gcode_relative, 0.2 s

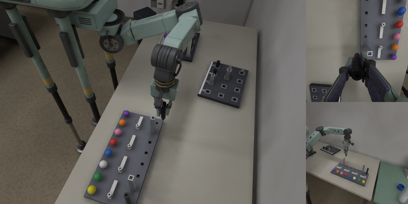R 551 -314 193, 0 -1 -100, -100 2 0, 16. Base. Camera 667 -814 876, -19 60 -78, 96 28 -1

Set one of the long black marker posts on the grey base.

G91 G1 X29.8 Y36.7 Z-2.7 A0.2 B0.1 C-1.0 S0.1
